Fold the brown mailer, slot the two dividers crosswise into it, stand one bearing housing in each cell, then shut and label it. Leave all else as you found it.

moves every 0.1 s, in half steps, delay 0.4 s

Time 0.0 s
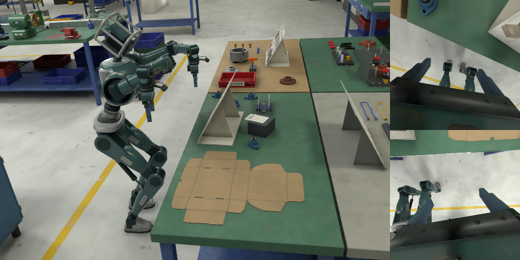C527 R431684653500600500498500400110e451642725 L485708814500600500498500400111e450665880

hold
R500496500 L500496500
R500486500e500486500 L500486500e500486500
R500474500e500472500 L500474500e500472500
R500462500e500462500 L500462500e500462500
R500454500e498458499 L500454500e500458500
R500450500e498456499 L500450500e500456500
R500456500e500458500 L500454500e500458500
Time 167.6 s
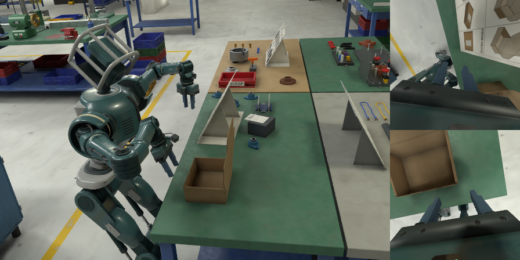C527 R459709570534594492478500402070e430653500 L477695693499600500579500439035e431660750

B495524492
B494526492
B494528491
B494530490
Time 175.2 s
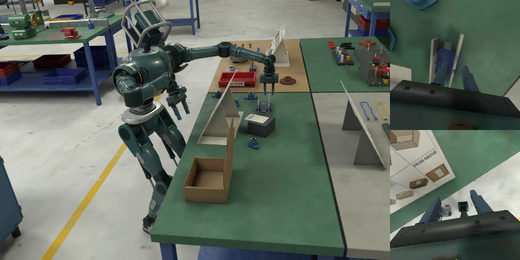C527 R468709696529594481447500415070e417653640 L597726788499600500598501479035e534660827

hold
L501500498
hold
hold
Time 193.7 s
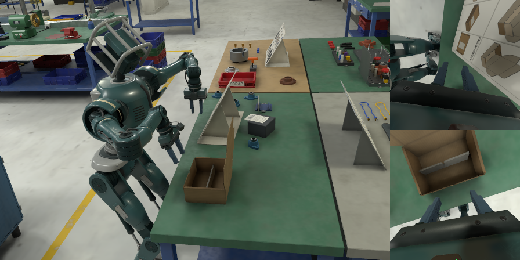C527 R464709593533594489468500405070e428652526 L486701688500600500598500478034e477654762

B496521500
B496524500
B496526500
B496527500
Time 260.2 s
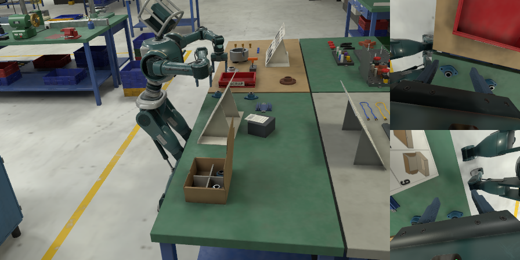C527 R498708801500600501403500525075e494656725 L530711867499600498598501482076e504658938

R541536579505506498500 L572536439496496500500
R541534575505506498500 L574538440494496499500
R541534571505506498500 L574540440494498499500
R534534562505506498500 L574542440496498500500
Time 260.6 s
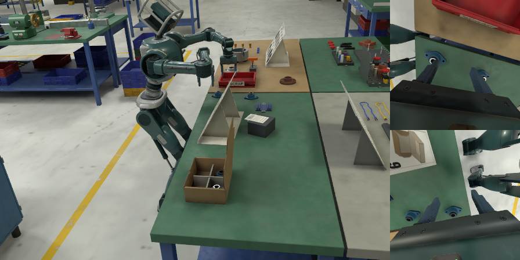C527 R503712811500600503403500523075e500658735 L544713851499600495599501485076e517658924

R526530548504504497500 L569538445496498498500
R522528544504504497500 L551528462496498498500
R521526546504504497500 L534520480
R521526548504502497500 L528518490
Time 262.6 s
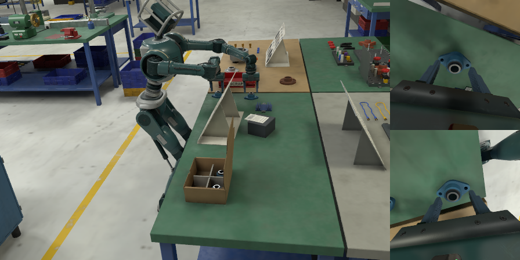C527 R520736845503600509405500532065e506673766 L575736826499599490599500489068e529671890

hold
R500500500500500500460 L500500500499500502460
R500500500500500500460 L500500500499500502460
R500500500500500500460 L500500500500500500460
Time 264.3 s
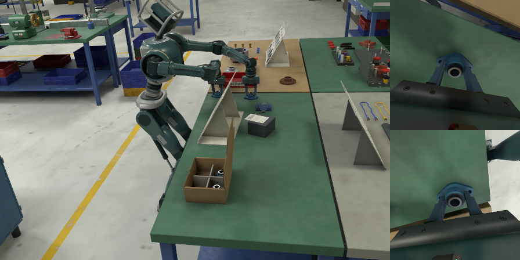C527 R521741845503600509405500531044e506675766 L575741825498599490599501490045e529673888

R479462459500476500500 L479452518500522500500
R474466452500470500500 L471456523500526500500
R473464453500468500500 L471456523500528500500
R473464453500468500500 L474458522500530500500
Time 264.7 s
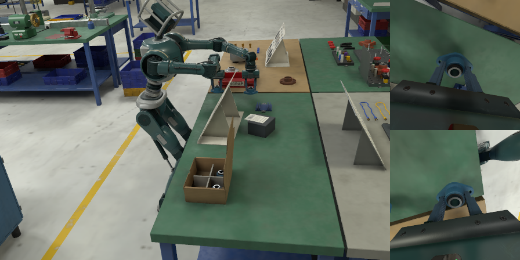C527 R520730843503600510405500530044e507670765 L575730826498599490599501489045e529668890

R475464450500470500500 L474458522500530500500
R473464449500470500500 L469468527500530500500
R471466450499470502500 L466478529500528500500
R475476445499468502500 L461486533500528500500
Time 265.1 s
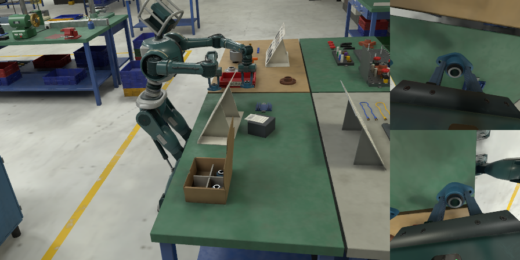C527 R514722833501599510400500507044e506666754 L569720831497599490595500469045e528664897

R477484442500468500500 L458490534500530500500
R478486440500468500500 L459490532499530502500
R479486438500468500500 L460488531501530503500
R480490437500470500500 L459486532502530501500e485488535
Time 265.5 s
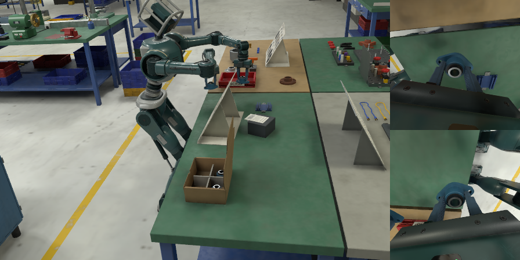C527 R508715822498599510401500484044e503662743 L562715837495599491585500448045e526661905

R478492436499470502500 L460486535500530500500e481490540
R476492439499468502500 L459486537500528500500e476492539
R475490441500468500500 L457488536500528500500
R478490440500468500500 L457490533500530500500
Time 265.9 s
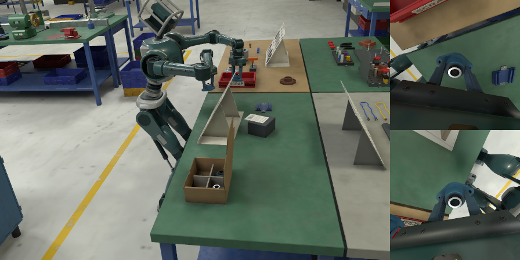C527 R504713808496599510408500460044e497661730 L553713844492599493571500430045e523660914

R484490441500468500500 L455492532500532500500
R487492445499468502500 L454494530502532501500
R487494449499470502500 L453496527501532503500
R485494448498468499500 L451498528499534502500
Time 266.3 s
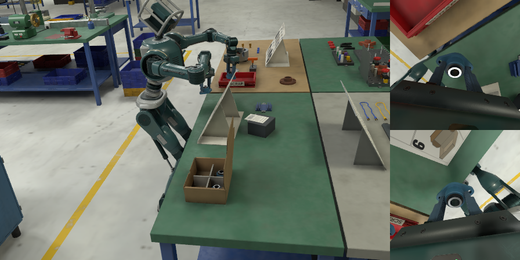C527 R499711794494599509420500439044e488660717 L544711852492599494554500416045e518659923

R485494448500468500500 L449498527500534500500
R485496448500468500500 L452496526500534500500
R486498447500470500500 L452494526500534500500
R489498446500468500500 L451496528502534501500
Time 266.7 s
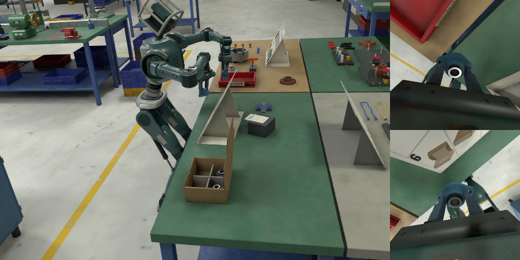C527 R496710782491599507437500422044e479660708 L534710858490599497531500405045e513659930

R490498444500468500500 L449500527502534501500
R490498444498468499500 L452502526500534500500
R487498449498470499500 L454502525500530500500
R489496471499482502500 L471500516499518502500
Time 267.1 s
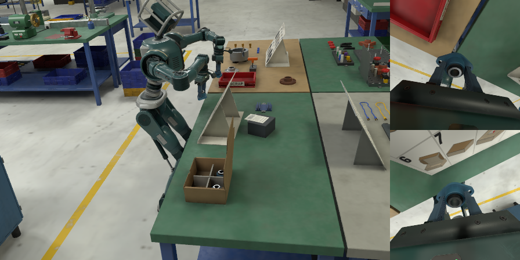C527 R493710770490599505458500409044e468661701 L522710864490599499505500400045e507659936

R496496491
R502498501500500500500
hold
hold
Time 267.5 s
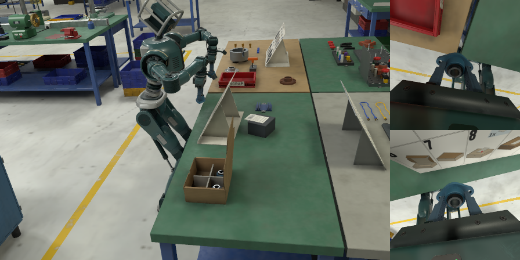C527 R490710759490599502480500402044e456661695 L512711870490599502481500402045e501660941

B500499500
B500498500
B500496500
B500494500
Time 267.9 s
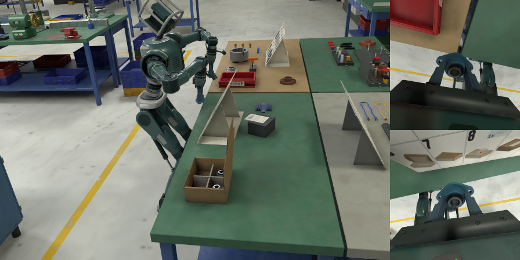C527 R490710759489599502480500402044e455661695 L512711870490599502480500402045e500660942

B500493500
B500492500
B500490500
B500488499
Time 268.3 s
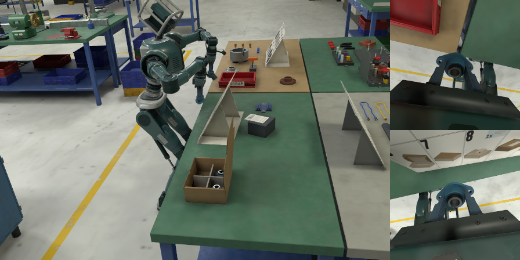C527 R490710758489599502480500402044e455661694 L512711869490599502481500402045e500660941

B500486499
B500485500
B500484500
B500483500
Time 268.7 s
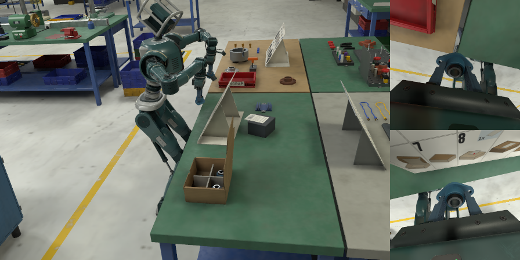C527 R489710754489599502480500402044e454661691 L511711865490599502481500402045e499660938

B501481499
B501479499
B500478500
B500477500
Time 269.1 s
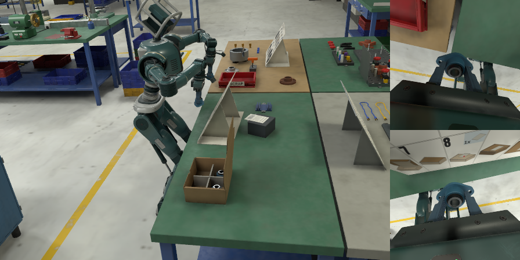C527 R488710747489599502480500402044e453661684 L510711858490599502480500402045e498660931

B500476499
B500475499
B500473500
B500472500
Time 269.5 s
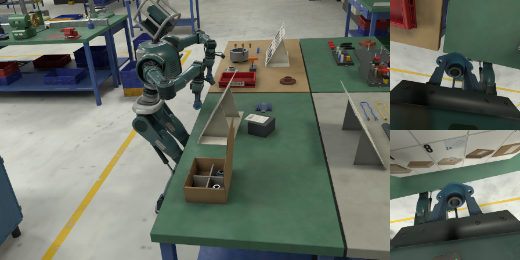C527 R486710738489599502480500402044e451661675 L508711848490599502480500402045e497660922

B500471499
B500470499
B501469499
B501468499
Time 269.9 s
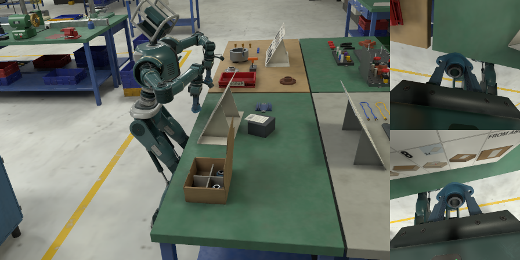C527 R483710726489599502480500402044e449661664 L506711837490599502480500402045e495660911

B500467499
B500466499
B500465499
B500464500
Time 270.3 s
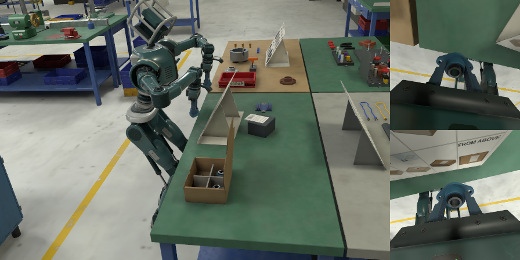C527 R481710713489599502480500402044e446661651 L503711824490599502480500402045e492660898

B500463500
B501463499
B501462499
B500462499
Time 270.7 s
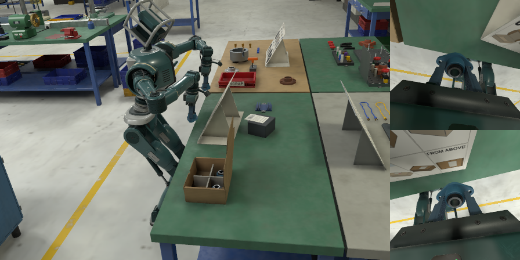C527 R477710698489599502479500402044e442661636 L500711809490599502480500402045e490660883

B500462499
B500461499
B500460499
B500460499
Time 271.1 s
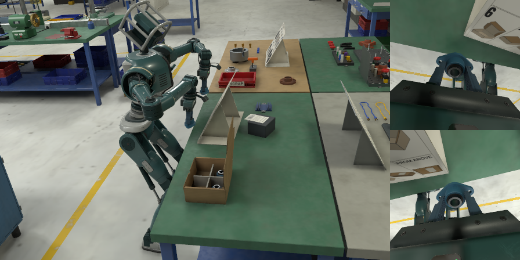C527 R474710681489599502479500402044e439661620 L497711792490599502479500402045e487660867

B501460499
B501460499
B500460499
B500460499
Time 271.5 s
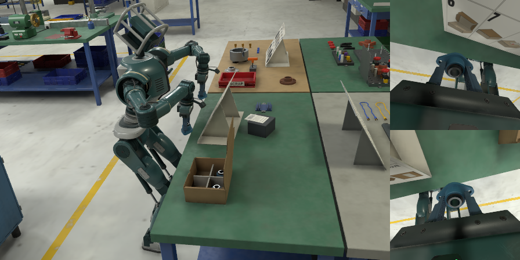C527 R470710664489599502479500402044e435661603 L494711775490599502479500402045e483660849

B500459499
B501460499
B501460499
B500460499
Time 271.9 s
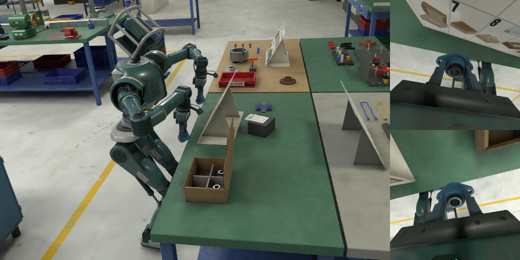C527 R466710646489599502479500402044e431661586 L490711757490599502479500402045e480660832

B500460499
B500460500
B500461500
B500462499
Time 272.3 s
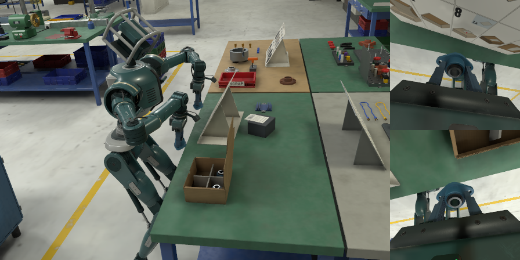C527 R462710629489599502478500402044e427661568 L487711739490599502479500402045e477660814

B501462499
B501462499
B500463499
B500463499
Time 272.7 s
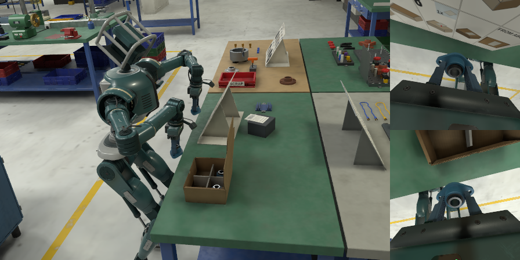C527 R458710611489599502478500402044e423661551 L483711722490599502478500402045e473660797

B500464499
B500465499
B500466499
B501467499
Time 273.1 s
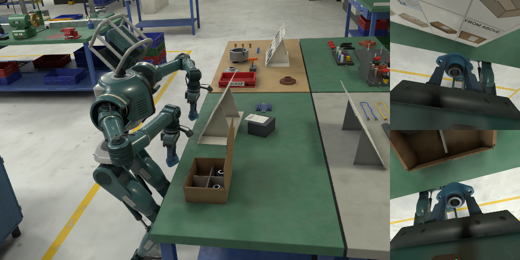C527 R455710595489599502478500403044e419661534 L480711705490599502478500402045e470660780

B501468500
B500468500
B500469499
B500471499
